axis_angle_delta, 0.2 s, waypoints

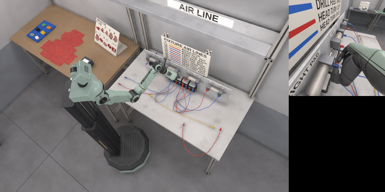R 669 387 189, 20 43 -88, 76 -64 -14, 14, tips 22 33 129, 23 79 131, 8 53 86, -13 49 78. Base. Camera 609 -826 1925, -12 50 -86, 99 -2 -15

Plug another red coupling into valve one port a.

position: -0.6 -1.2 1.9; rotation: -0.70 0.13 0.70 0.7; gripper: 1.2; thumb: 0.0 0.0 0.0; index: 0.0 0.0 0.0; middle: 0.0 -0.1 0.3; ring: 0.0 0.0 0.1
base: 0.0 0.0 0.0
